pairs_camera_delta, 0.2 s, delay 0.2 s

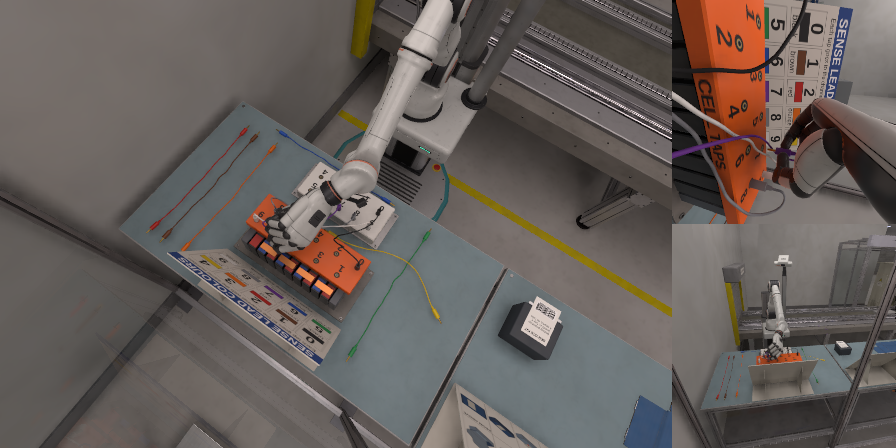R -174 13 995, -82 3 57, -24 89 -40, 0, tips 24 50 155, 26 77 157, 10 63 89, -14 61 80, -31 59 72. Base. Camera 1113, 5 -35 -94

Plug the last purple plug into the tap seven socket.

position x=+2 y=-9 z=-22 rotation rx=+0.0 ry=+0.1 rz=+0.0 thumb thumb_x=+3 thumb_y=+18 thumb_z=-9 index index_x=+4 index_y=-18 index_z=-10 middle middle_x=+0 middle_y=+0 middle_z=+0 ring ring_x=+0 ring_y=+0 ring_z=+0 little little_x=+1 little_y=+0 little_z=+0 | base forward=+0 left=+0 turn_left=+0.0
